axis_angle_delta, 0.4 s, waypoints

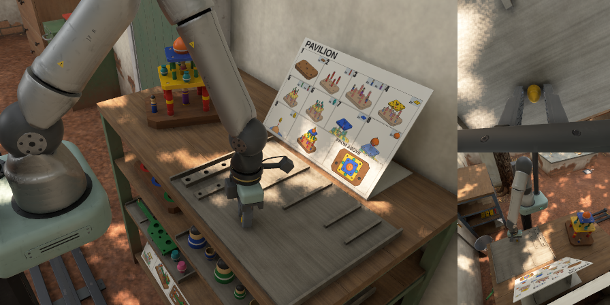R 390 -233 882, 0 0 -100, -36 -93 0, 26. Base. Camera -2 -743 1533, 46 67 -59, 83 -56 0

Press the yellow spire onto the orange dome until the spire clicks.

position: -0.1 -0.1 0.0; rotation: 0.63 0.56 -0.55 0.5; gripper: 0.0
base: 0.0 0.0 0.0
